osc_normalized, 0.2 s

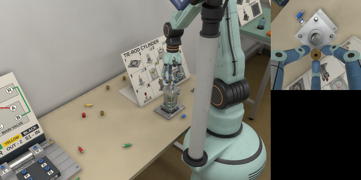R 325 -38 166, -18 12 -98, 90 41 -12, 27, tips 0 -21 147, 18 11 147, -19 11 147. Base. Camera -421 741 916, 64 -47 -61, -60 -80 0

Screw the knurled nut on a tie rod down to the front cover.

[0.005, -0.005, 0.004, 0.126, 0.170, 0.002, 0.61, 0.000, 0.000, 0.000, 0.000, 0.000, 0.000, 0.000, 0.000, 0.000, 0.000, 0.000, 0.000]
